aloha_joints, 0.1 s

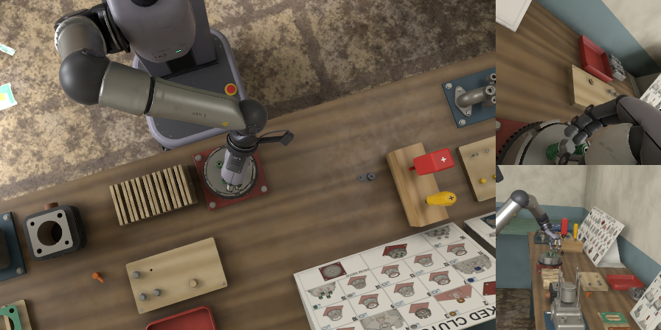R joints 143 -3 56 96 -69 -77 118, 456 72 117, 0 0 -100, 79 -62 -1, 18, tips 13 24 104, 20 53 105, 5 56 105, -8 36 48. Torso joints 621. Base. Camera 548 61 1122, -11 3 -99, 30 95 0
[2.496, -0.051, 0.973, 1.678, -1.198, -1.336, 2.053, 0.22, 0.013, 0.024, 0.104, 0.020, 0.053, 0.105, 0.005, 0.056, 0.105, -0.008, 0.036, 0.048, 0.621, 0.000, 0.000, 0.000]

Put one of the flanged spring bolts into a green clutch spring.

[2.489, 0.182, 1.012, 1.901, -1.444, -1.046, 1.649, 0.24, 0.012, 0.023, 0.104, 0.020, 0.054, 0.105, 0.005, 0.055, 0.105, -0.008, 0.034, 0.054, 0.620, 0.000, 0.000, 0.000]
